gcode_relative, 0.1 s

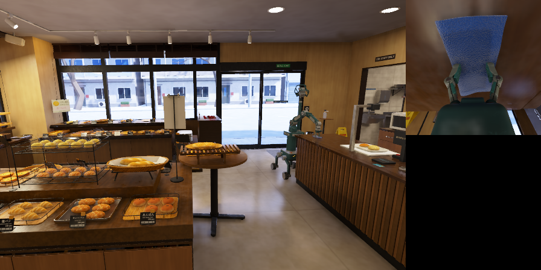R 658 66 875, 1 0 -100, -5 -100 0, 46. Base. Camera 3835 -2100 1606, -98 10 -20, 11 99 -2

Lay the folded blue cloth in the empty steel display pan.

G91 G1 X-0.1 Y0.0 Z-0.6 A0.0 B0.0 C0.0 S45.6
